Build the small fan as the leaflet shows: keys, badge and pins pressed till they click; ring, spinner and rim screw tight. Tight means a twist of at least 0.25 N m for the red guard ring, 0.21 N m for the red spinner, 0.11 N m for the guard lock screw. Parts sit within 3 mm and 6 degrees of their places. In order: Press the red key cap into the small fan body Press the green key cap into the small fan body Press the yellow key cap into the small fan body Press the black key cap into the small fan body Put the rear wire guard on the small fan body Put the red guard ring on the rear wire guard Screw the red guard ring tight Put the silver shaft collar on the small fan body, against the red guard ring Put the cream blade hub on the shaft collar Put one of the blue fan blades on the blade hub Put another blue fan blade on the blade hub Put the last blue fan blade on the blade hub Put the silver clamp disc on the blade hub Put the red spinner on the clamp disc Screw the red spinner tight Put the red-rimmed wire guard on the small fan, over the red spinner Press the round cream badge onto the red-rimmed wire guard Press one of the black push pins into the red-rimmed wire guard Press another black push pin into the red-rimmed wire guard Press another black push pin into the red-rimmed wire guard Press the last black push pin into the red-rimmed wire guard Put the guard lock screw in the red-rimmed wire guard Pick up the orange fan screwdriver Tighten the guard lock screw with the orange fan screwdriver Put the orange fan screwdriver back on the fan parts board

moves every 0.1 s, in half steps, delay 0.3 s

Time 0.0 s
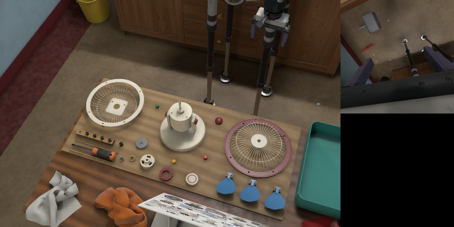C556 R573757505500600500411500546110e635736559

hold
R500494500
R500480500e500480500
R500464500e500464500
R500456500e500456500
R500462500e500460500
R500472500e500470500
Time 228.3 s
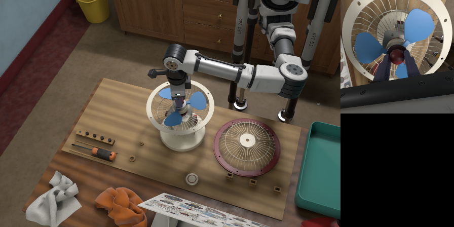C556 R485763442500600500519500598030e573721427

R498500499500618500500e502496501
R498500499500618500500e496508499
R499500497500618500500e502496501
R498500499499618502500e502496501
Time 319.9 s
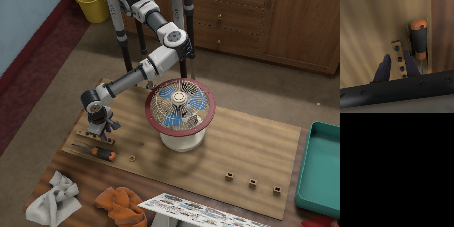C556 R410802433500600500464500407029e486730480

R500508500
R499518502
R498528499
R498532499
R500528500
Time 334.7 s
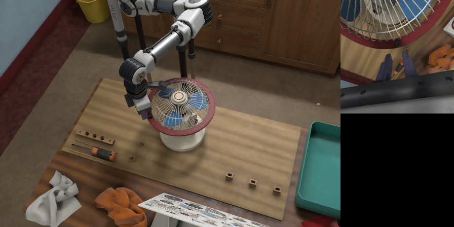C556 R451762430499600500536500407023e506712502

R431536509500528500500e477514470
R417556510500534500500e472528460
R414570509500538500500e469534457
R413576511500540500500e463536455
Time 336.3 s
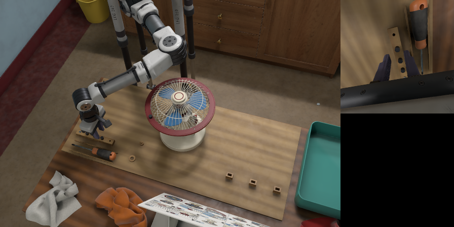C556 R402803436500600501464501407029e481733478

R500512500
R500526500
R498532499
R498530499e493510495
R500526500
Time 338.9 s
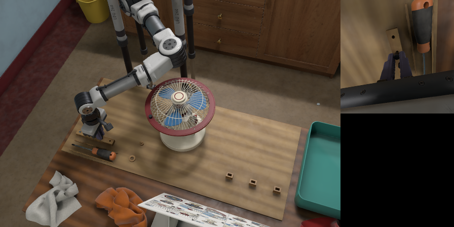C556 R403805437500600500460500408011e483734478

R568410523501550498500
R572408524503552499500
R572406524503554499500
R572406524501554498500e548464554
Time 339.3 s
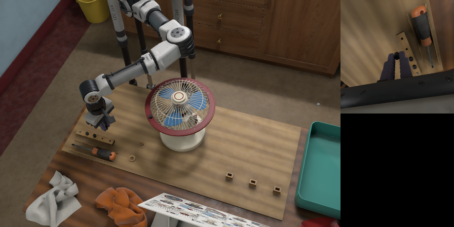C556 R414791440500600500438500421011e494725486

R570406524500554500500e544466555
R570408524502552501500e540474553
R574410525503552499500e536480552
R585422525501556498500e539490555
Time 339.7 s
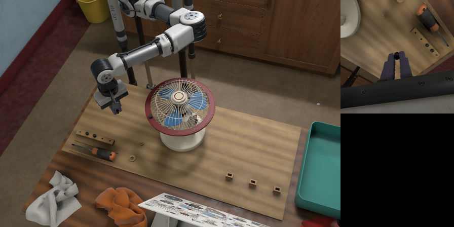C556 R429771445500600500412500452011e505718498

R597438525500558500500e543476573
R608462525500556500500e545484580
R613480522500556500500e541486585
R616494521501556498500e538500582
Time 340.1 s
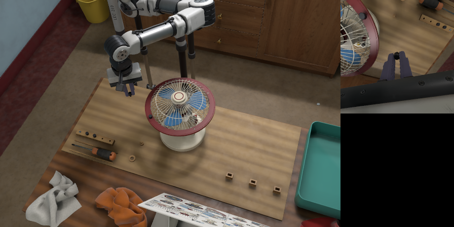C556 R449752451500600500400500495011e513714511

R618498520501554498500e531492584
R620500521500552500500e527502576
R620498521500554500500e520494573
R618500520501554498500e515500563
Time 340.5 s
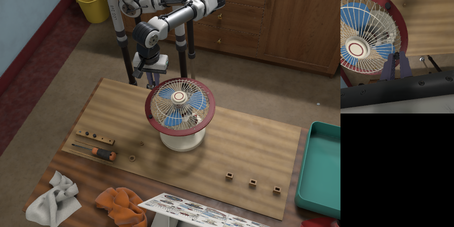C556 R473750456500600500406500535011e522713529

R616500519501554498500e511500557
R608506512500552500500e508502543
R596514501500552500500e506508524
R564530483499544497500
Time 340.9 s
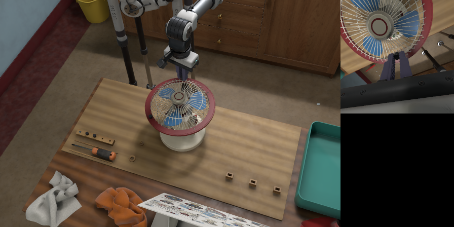C556 R495749459500600500424500565011e526713543

R533542469499536497500
R511546470501524498500
R501542479500512500500
R495534490
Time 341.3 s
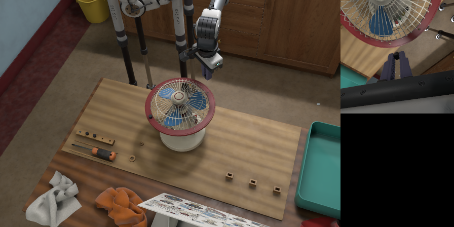C556 R513754458500600500450500587011e527718544

R493526495498502499500
R495516496
hold
hold
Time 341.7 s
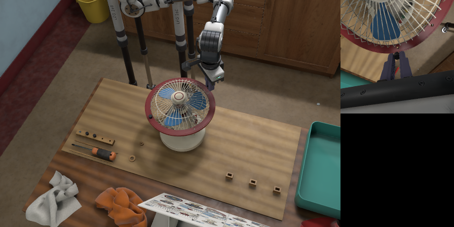C556 R513762454500600500458500591011e528722542

hold
R500502504
R502508507
R502514507
R500514504
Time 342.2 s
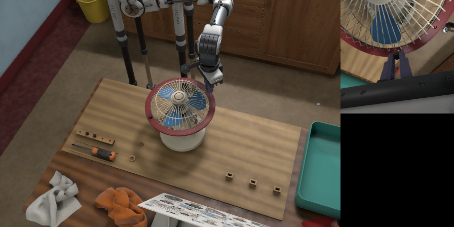C556 R513763454500600499458501591011e528723542

R499514502
R500514500
R500518500
hold
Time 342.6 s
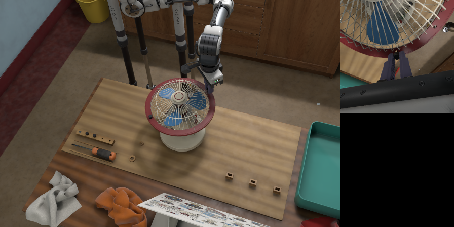C556 R513766455500600499458501591011e529724543

hold
hold
hold
hold
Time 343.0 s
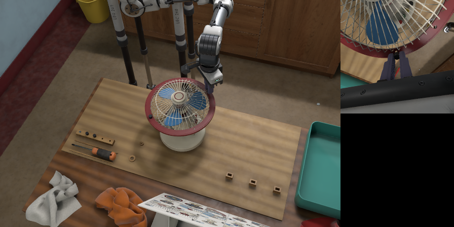C556 R513766455501600499458501591011e529725543

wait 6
R501506498
R500508500
R500510500
hold
hold
hold
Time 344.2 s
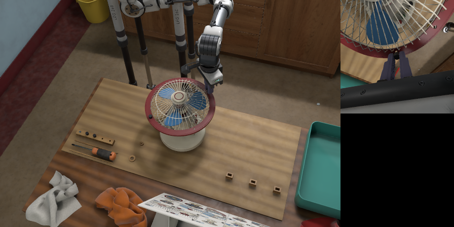C556 R513766455500600499458501591011e529725543

R499508497
R499506497
R496506499
R497506501
R499504504
R502504505
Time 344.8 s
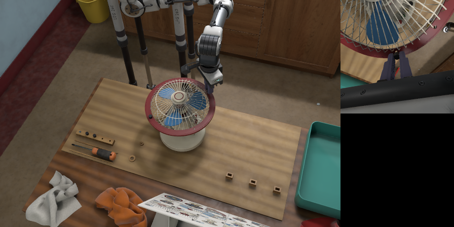C556 R513766455500600500458501591011e529725543

R505504504
R508504501
R509504499
R505504498
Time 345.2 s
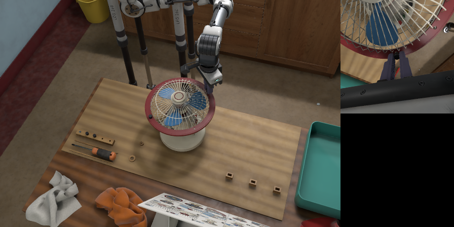C556 R512766455500600499458501591011e529725543

R503506497
R501506496
R497506497
R496504499
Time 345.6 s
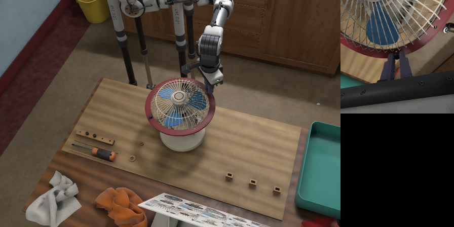C556 R513766455500600499458500591011e529725543

R497504501
hold
R503502503
hold
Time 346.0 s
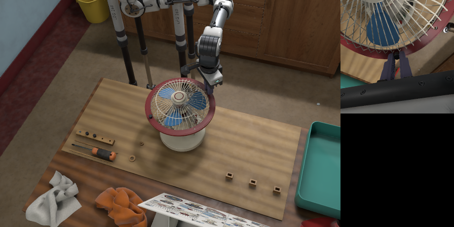C556 R513766455500600500458500591011e529725543

hold
R502504501
R503508499
R503512499
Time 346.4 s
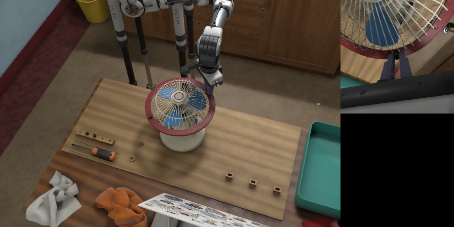C556 R513767455500600499458501591011e529725543

R503516499
hold
R501518498
hold
R502520501
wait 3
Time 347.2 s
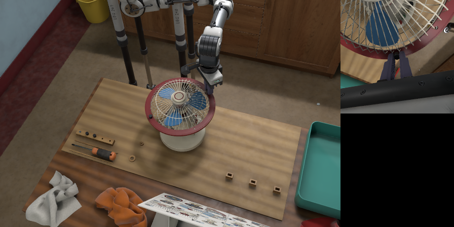C556 R513767455500600499458501591011e529726543

hold
R501506498
R501510498
hold
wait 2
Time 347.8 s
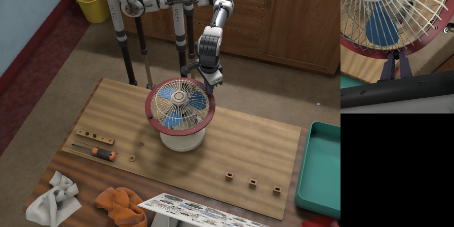C556 R513767455500600499458501591011e529726543

R499508497
R497506497
R496506500
R495506502
R498504506
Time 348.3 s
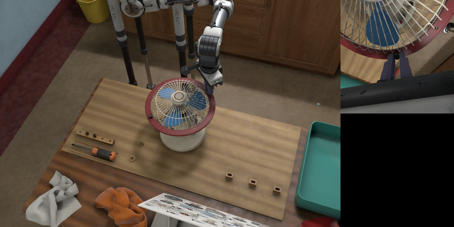C556 R513767455500600500458501591011e529726542

R502504505
R505504504
R508504503
R509504499
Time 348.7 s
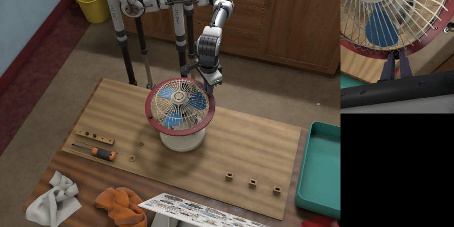C556 R512767455500600499458501591011e529726543

R508504496
R504504495
R500504494
R497504497
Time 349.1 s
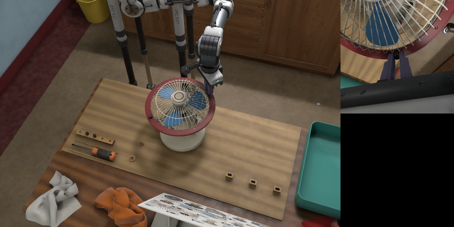C556 R513767455499600499458500591011e529726543

R494504498
R493504502
R495504502
R499504504
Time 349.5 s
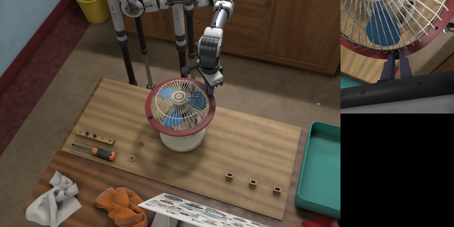C556 R513767455501600500458501591011e529726542

R501504503
hold
R499504502
hold
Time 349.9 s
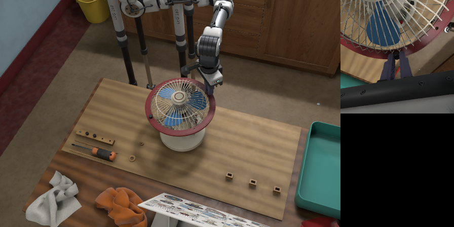C556 R513767455501600499458501591011e529726543

hold
R499508502
R499512502
R500514500
R500514500
R500516500
R500514500
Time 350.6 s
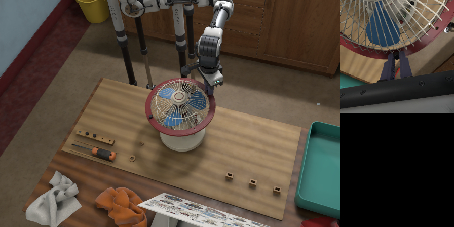C556 R513767455500600499458501591011e529727543

R500514500
R500516500
hold
R500518500
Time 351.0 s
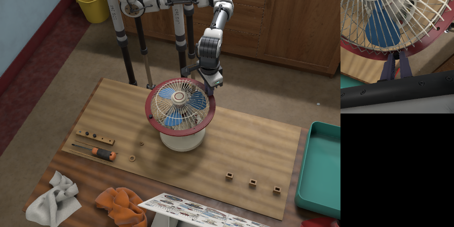C556 R513768455500600499458501591011e529728542

hold
hold
R501502498500500500515
R501502498500500500512
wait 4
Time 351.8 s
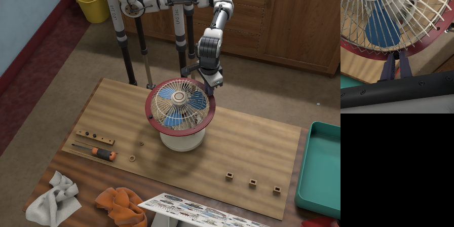C556 R513768455500600499458501591025e529728542

R500498500502500501500
R501494503
R497476503502502501500e496472500
R486452503500504500500e490442505
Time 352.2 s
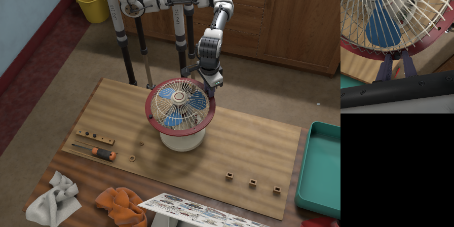C556 R513768455500600500458500591023e529728542

R465432498500508500506e486438493
R437424492500514500500e483450477
R418422487500518500500e480456463
R409422486500520500500e475454459
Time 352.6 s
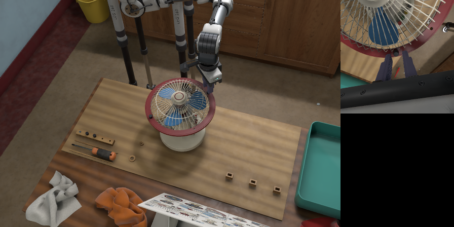C556 R508757455500600500462500592023e527719542

R400438487500520500500e473462452
R390466485500522500500e475478446
R385502483502522501500e476492442
R389536483502520501500e479504441
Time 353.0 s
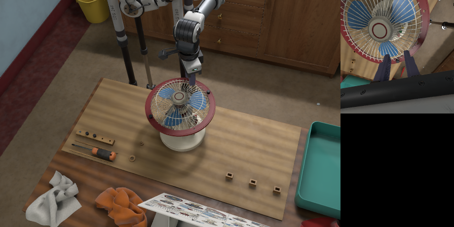C556 R491743452500600500474501597029e522709534

R395558485500520500500e481516442
R399566484500520500500e480522439
R399570484499520502500e476524438
R399572484499520502500e471526434
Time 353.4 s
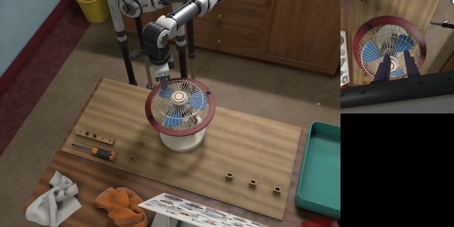C556 R467749449501600500489500599029e517710521

R401570485500518500500e465528432
R401570485500518500500e458528429
R399570484499518502500e455528432
R399570484499520502500e445532429
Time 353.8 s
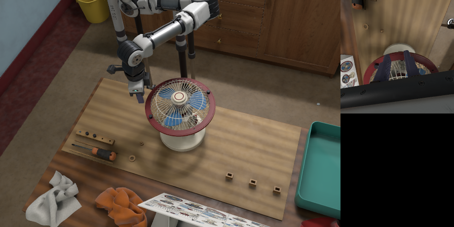C556 R445764446501600501504499600029e511715507

R399570484500520500500e442532432
R399570484500518500500e435532433
R399570484499518502500e433534439
R399570484499520502500e426538441
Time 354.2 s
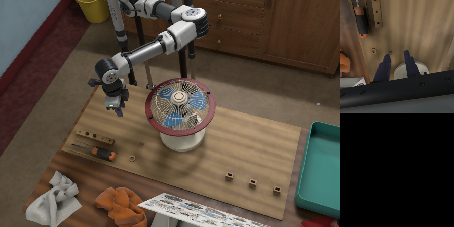C556 R424779443501600501518499598029e499721492

R407568485498518499500e426540447
R419564487498514499500e434536459
R445554493499510502500e456528475
R474542497499506502500
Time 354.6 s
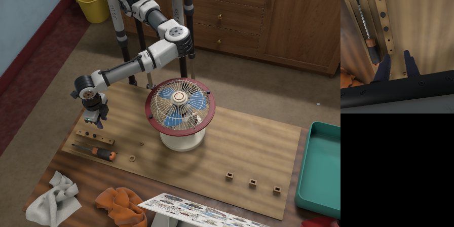C556 R403794440501600501531499595029e483729479

R492526497
hold
hold
hold
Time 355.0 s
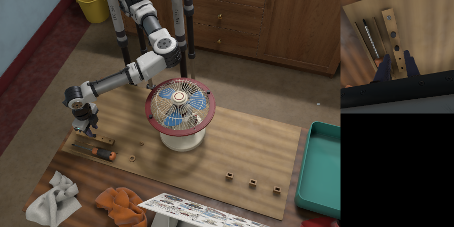C556 R395804439501600501536499593029e477734475

R502512501
R501524503
R501528503
R502524501
R502522501
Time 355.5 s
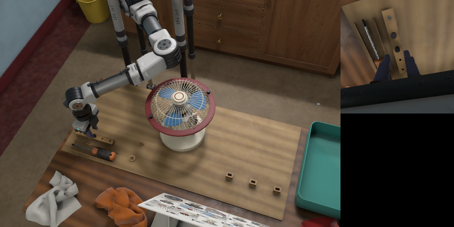C556 R395805439501600501536499593029e477736475

R502520501
R500512500
hold
hold
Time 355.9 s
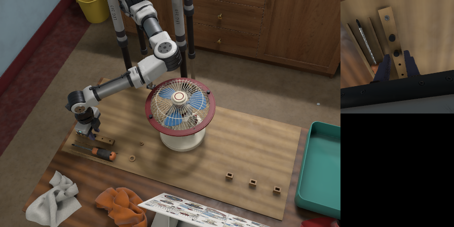C556 R396811439501600501536499593029e477738475

R500500500500500500471
hold
hold
hold
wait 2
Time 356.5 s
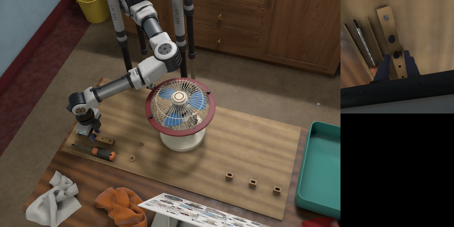C556 R396812439501600500536499593029e477739475

hold
hold
R500488500
R500474500
R510464495500502500500e509474505
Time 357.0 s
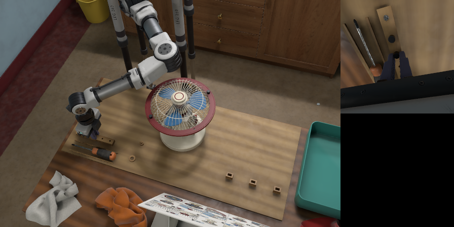C556 R396812439501600500536499593011e477739475

R528460487500506500500
R552454474500512500500
R573448463500516500500
R588444458500520500500e545474527
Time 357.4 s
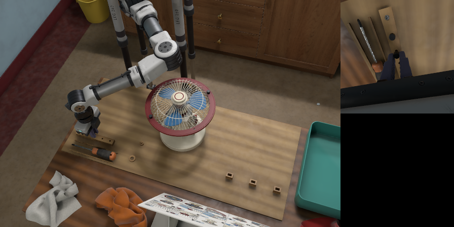C556 R397806438501600500537500593011e479735476

R596440454500522500500e543470529
R598438455500522500500e540472530
R598438455500522500500e535476528
R598436453501522498500e529478526
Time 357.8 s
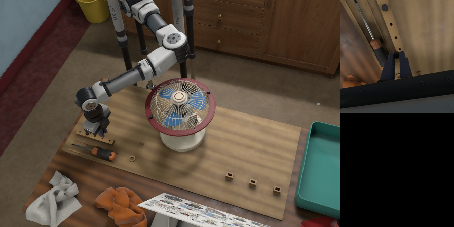C556 R413795430500600500549500587011e489729482

R598436453501522498500e520476520
R596438452500522500500e517478519
R599438451498522499500e512478515
R599438451498522499500e504480508
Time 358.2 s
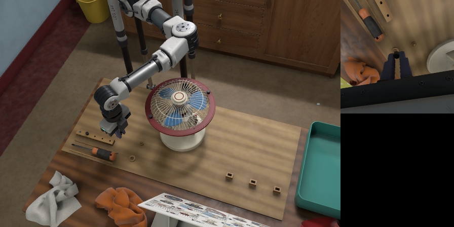C556 R434781420500600501562499578011e495724487

R600440454498522499500e499480504
R605444464500522500500e500480506
R610450479500524500500e509486512
R616462502498524499500e527490525
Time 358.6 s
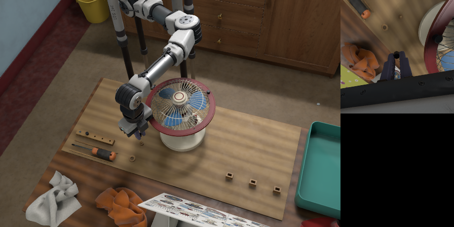C556 R458766409500600500576500565011e496720489

R618476520499524497500e539490540
R612486531501520498500e541492545
R596494533500518500500
R569508527500514500500
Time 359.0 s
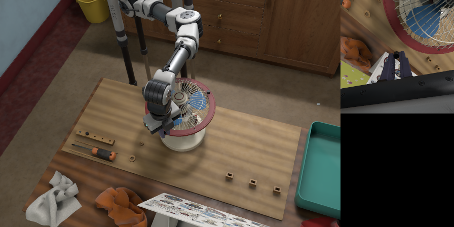C556 R479758407500600500585500553011e501717495

R541522522500508500500
R517528513500504500500
R504528508
R497518503
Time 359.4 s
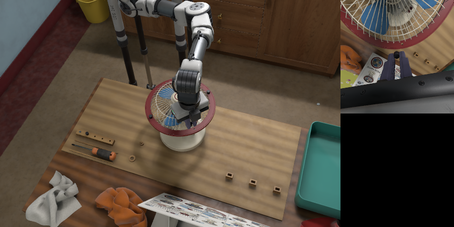C556 R497758413500600499590500543011e508719502

hold
hold
R500500500
R500506500
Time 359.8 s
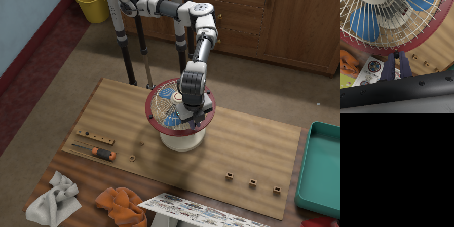C556 R498763415500600499591500542011e510721503

R498510499
R499514497
R499514497
R500514500
R500514500
